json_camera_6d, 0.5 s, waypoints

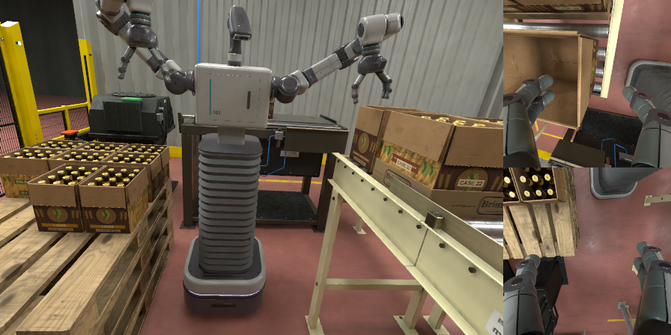R -355 -303 829, -7 94 33, 100 5 7, 126, tips 0 -75 146, 12 74 147, -12 74 147. L 454 -268 949, 16 93 33, -98 17 0, 95, tips 0 58 146, 12 -54 147, -12 -54 147. Camera 1289, 7 -94 -33
{"right": {"position": [-0.355, -0.303, 0.829], "rotation": [-0.052, -0.336, 0.941, 0.996, 0.049, 0.072], "gripper": 0.126, "thumb": [0.000, -0.075, 0.146], "index": [0.012, 0.074, 0.147], "middle": [-0.012, 0.074, 0.147]}, "left": {"position": [0.454, -0.268, 0.949], "rotation": [0.054, 0.330, -0.942, -0.985, 0.174, 0.004], "gripper": 0.095, "thumb": [0.000, 0.058, 0.146], "index": [0.012, -0.054, 0.147], "middle": [-0.012, -0.054, 0.147]}}

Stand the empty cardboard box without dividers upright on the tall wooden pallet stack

{"right": {"position": [-0.355, -0.302, 0.828], "rotation": [-0.053, -0.335, 0.941, 0.996, 0.049, 0.073], "gripper": 0.126, "thumb": [0.000, -0.075, 0.146], "index": [0.012, 0.074, 0.147], "middle": [-0.012, 0.074, 0.147]}, "left": {"position": [0.470, -0.277, 0.973], "rotation": [0.059, 0.338, -0.939, -0.962, 0.271, 0.037], "gripper": 0.063, "thumb": [0.000, 0.044, 0.146], "index": [0.012, -0.032, 0.147], "middle": [-0.012, -0.032, 0.147]}}
